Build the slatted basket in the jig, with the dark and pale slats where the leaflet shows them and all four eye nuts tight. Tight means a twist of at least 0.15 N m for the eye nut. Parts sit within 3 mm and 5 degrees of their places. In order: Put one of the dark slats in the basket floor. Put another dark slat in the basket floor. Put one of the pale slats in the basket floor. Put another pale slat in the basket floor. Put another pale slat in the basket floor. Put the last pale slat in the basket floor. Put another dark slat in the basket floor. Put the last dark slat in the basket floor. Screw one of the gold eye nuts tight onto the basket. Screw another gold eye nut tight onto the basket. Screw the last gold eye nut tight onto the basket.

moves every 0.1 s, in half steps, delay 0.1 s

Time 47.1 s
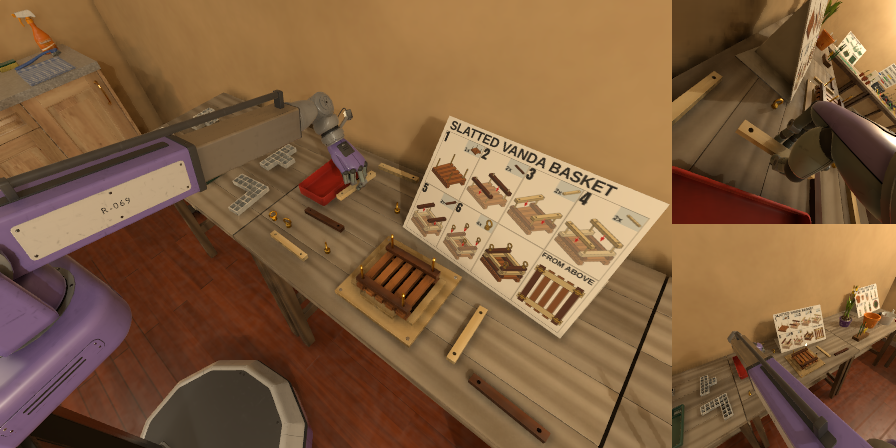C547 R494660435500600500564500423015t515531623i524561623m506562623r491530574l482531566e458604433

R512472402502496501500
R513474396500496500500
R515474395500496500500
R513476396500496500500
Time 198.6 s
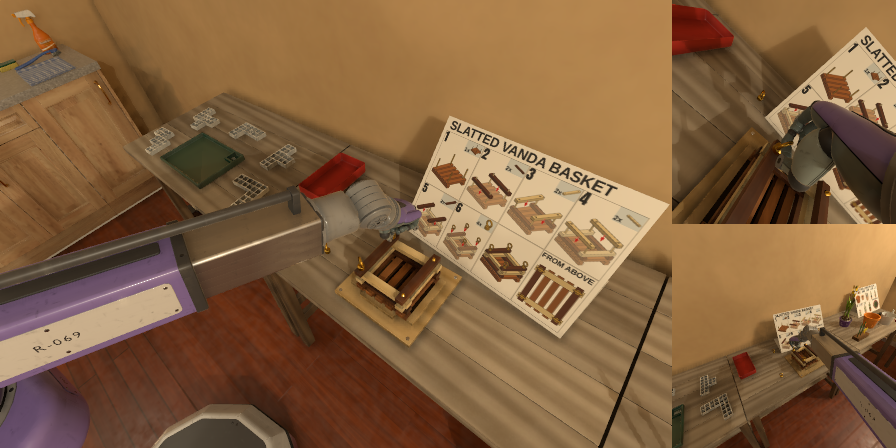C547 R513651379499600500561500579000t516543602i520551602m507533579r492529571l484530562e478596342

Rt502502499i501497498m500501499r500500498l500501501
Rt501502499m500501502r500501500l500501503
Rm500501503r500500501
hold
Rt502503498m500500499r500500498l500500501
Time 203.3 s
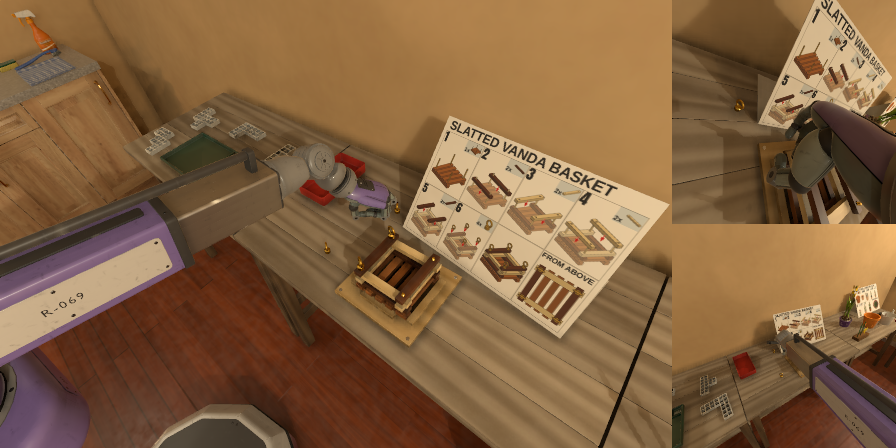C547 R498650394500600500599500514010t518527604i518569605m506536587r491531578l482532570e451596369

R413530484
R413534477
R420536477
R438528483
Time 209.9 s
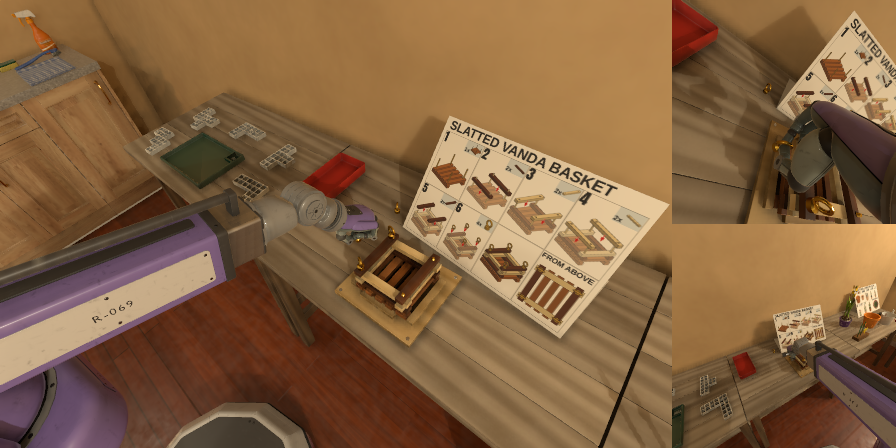C547 R493652378500600500580500560000t518541604i520551602m507534578r492530571l483531563e453597345

R547462452500432500500t500503498m500499497r500500496l501500499
R552468459502430501500i501498498m500499497l501500498
R556478464502432501500m500499497r500500496
R559482466500432500500r500500496
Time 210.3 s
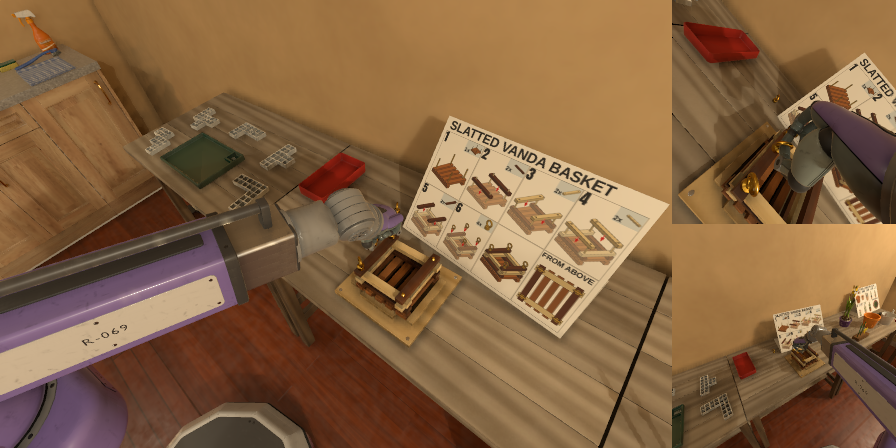C547 R504644368501600500541500591000t517541604i520551602m507533575r492529569l483531560e471590331

R563490471500432500500t501503498i500498499l500500499
R568496478499432502500m500500499r500500497
R570502482499432502500
R569506483499436502500
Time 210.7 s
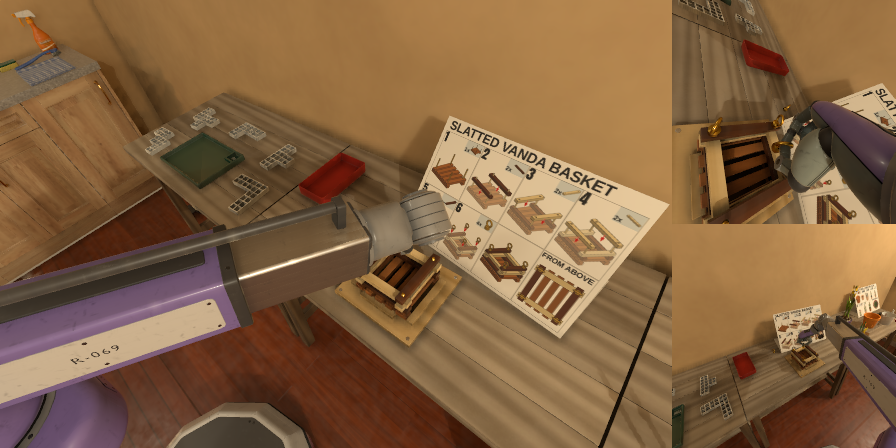C547 R519643363501600501486500599000t517541603i520551601m507532573r492529566l483531559e503589327

R562508486499444502500
R553506489499454502500
R535502493498468499500
R521500495498478499500
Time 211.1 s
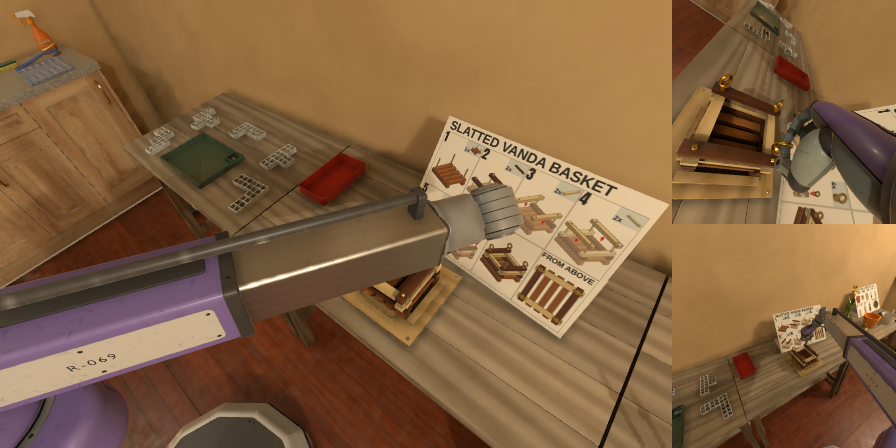C547 R531644360501600501453500589000t517541603i520551601m507532573r492529566l483531558e523591329

R510500497500488500500l501500501
Rt501502499i500499499m500500502r499500500l501500502
Rm500501503r499500502l501500504
R498498499m500501504
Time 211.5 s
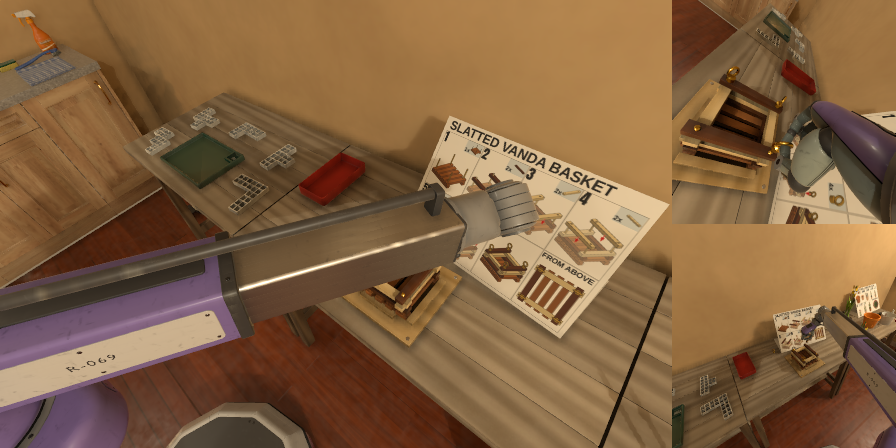C547 R532644360501600501449500586000t517541603i520551601m507532574r492529567l483531559e526591330

Ri500499500r500500501
Rl501500503
R498500499m500500501r500501500
R500512503497498500500m500500501
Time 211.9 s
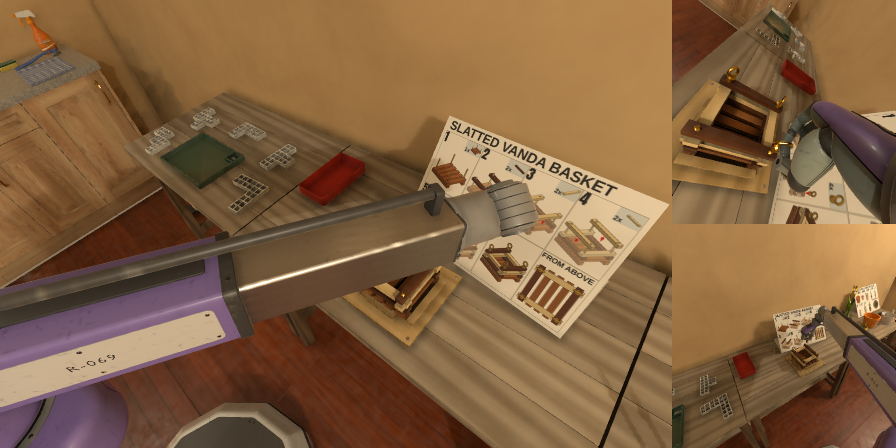C547 R532644360501600501449500586000t517541603i520551602m507533577r492530570l483531562e526591330

R504522505
R504522505r500500499
R500516500
R497512500
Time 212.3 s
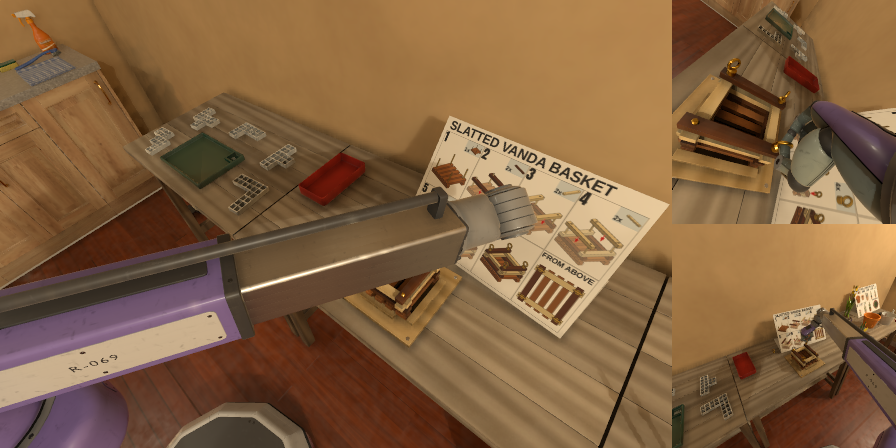C547 R533649361500600499448501585000t517541603i520551602m507533578r492530571l483531563e527594331

R494508501
hold
Ri500498499
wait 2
R498500499502538501500t501504499i501497498m500500501
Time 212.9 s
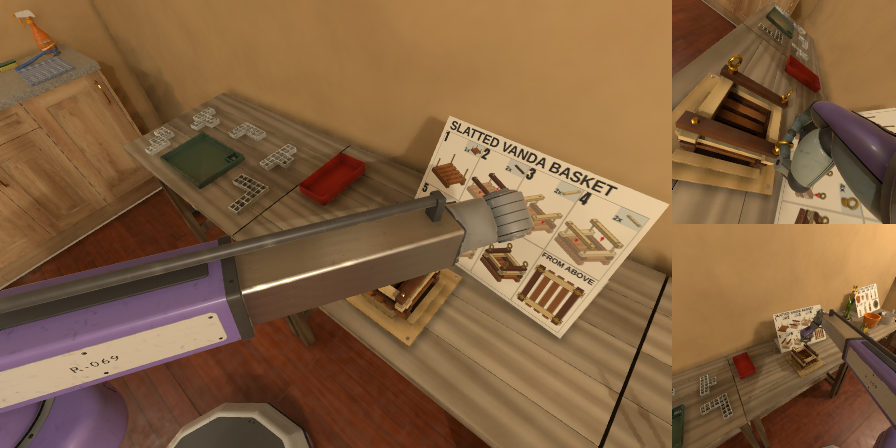C547 R532650361500600499448501585000t517541603i520551602m507533578r492530571l483531563e526596332

R500500497502576501500m500501502r499500500l500501502
R496498495501602498500t501504498r499500501
R496500495500616497500t502504498
R496500495501618498500t502505497i500496497
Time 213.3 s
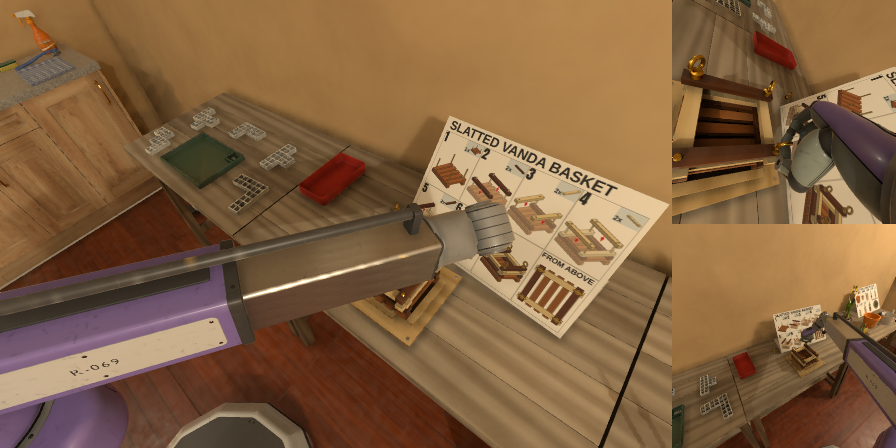C547 R533650361500600499492500600000t516541603i521551602m507534579r492530572l483531564e515596326

R496500495501620498500r500500499
R495498496500614497500t503506497i501495496r500500498l501500500
R494498498500604497500m500499499
R494498498500600497500t503507497i502494496r500499498
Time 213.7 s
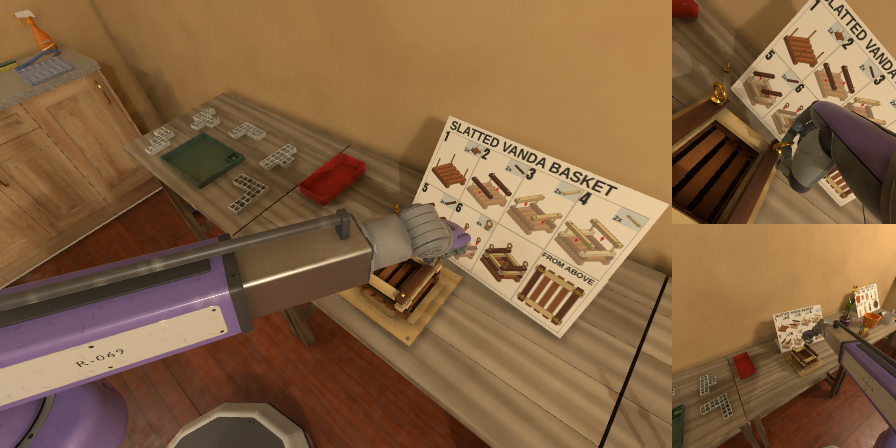C547 R532651360499600499570501571000t516542602i520551602m507534580r491530572l482531564e494595328

R494498501500600497500m500499498r500499497l501500499
R494498501498602496500t503507496i502493495
R494500501497610498500m500500498r500500497l501500499
R494500501498618499500t503508495i502492494
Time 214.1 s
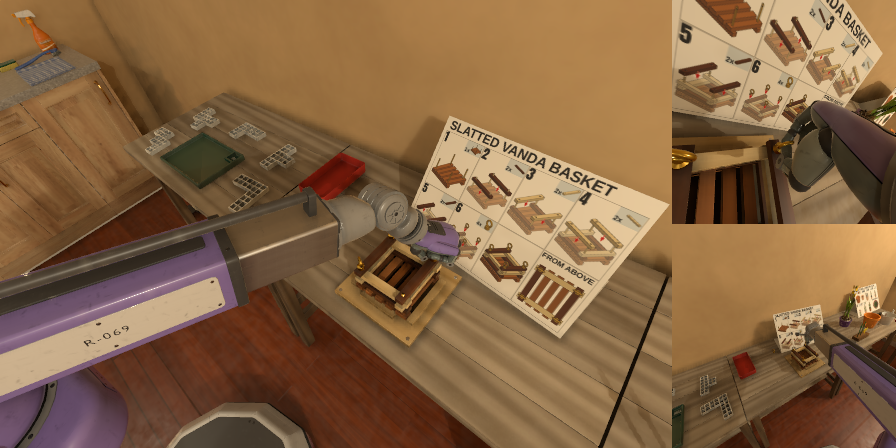C547 R531651360499600501600501506000t516543602i520551602m507533578r492530570l483531563e483595341

R496498502497622498500m500500498r500500497
R496498502496616499500t503509494i502491493l501500499
R498498503497606500500t503510494r500500497
R499498502497576500500t503509494r500500498
